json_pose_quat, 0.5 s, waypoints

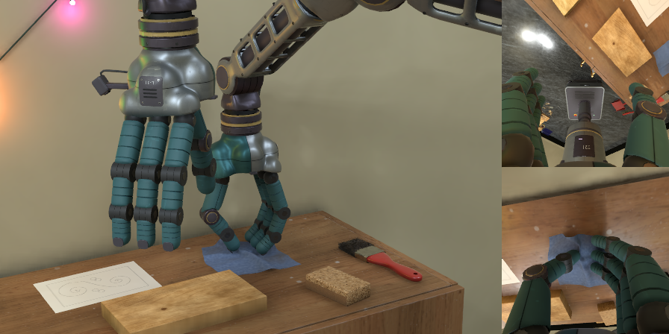R 812 -482 28, 0 1 -100, -80 -60 0, 24, tips 0 -27 231, 37 25 234, 0 25 234, -37 25 234. L 757 -7 273, 0 0 -100, 0 -100 0, 202, tips 0 120 232, 37 -117 234, 0 -117 234, -37 -117 234. Camera 294 1078 677, 29 -91 -29, -95 -30 -3
{"right": {"position": [0.812, -0.482, 0.028], "rotation": [0.002, -0.895, 0.446, 0.002], "gripper": 0.024, "thumb": [0.000, -0.027, 0.231], "index": [0.037, 0.025, 0.234], "middle": [0.000, 0.025, 0.234], "ring": [-0.037, 0.025, 0.234]}, "left": {"position": [0.757, -0.007, 0.273], "rotation": [0.001, -1.000, 0.000, 0.001], "gripper": 0.202, "thumb": [0.000, 0.120, 0.232], "index": [0.037, -0.117, 0.234], "middle": [0.000, -0.117, 0.234], "ring": [-0.037, -0.117, 0.234]}}

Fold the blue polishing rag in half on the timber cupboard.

{"right": {"position": [0.814, -0.480, 0.027], "rotation": [0.004, -0.895, 0.446, 0.001], "gripper": 0.018, "thumb": [0.000, -0.023, 0.230], "index": [0.037, 0.023, 0.234], "middle": [0.000, 0.023, 0.234], "ring": [-0.037, 0.022, 0.234]}, "left": {"rotation": [0.000, -1.000, 0.000, 0.000]}}
